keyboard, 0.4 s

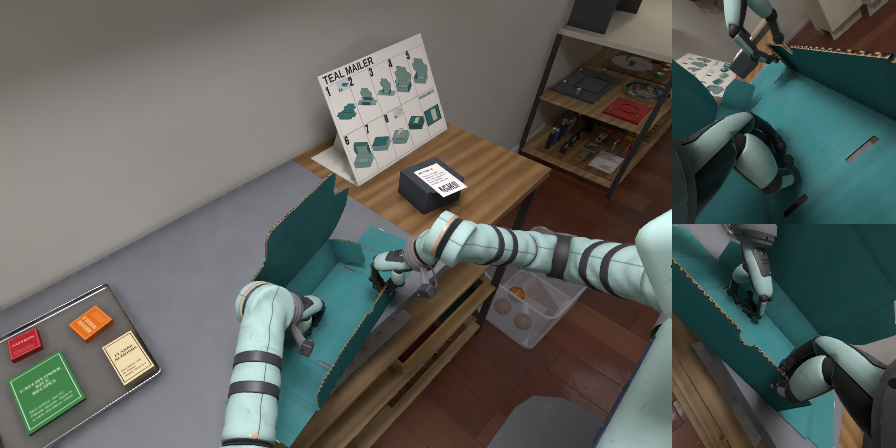R 97 669 525, 2 100 -1, -85 2 52, 3, tips 13 32 103, 17 49 104, 3 47 105. L -50 726 469, 0 100 -1, -52 -1 -85, 3, tips 15 -28 89, 15 -51 90, 5 -36 61. Base. Camera 1575, 0 68 73, 100 0 0

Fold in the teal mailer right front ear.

R> d3 f6 s2 x3
